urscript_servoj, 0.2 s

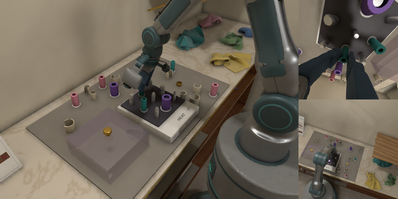R joints 19 22 122 9 23 -17, 510 -146 119, 23 -2 -97, 16 99 2, 21. Torso joints 151. Camera 239 601 727, 23 -73 -65, -95 -31 1
servoj([0.3253, 0.3786, 2.1255, 0.1492, 0.4091, -0.2962])
rq_move(195)
set_torso([0.151])

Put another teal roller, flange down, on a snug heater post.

servoj([0.3263, 0.3927, 2.1291, 0.1517, 0.3957, -0.2986])
rq_move(255)
